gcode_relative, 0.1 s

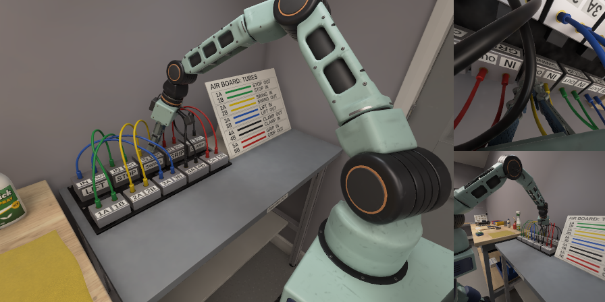R 691 -14 87, 36 22 -91, -53 85 -1, 11. Base. Camera 42 395 518, 53 -67 -52, -77 -64 4

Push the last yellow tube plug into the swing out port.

G91 G1 X-0.2 Y-0.3 Z0.1 A0.0 B0.0 C0.0 S0.1
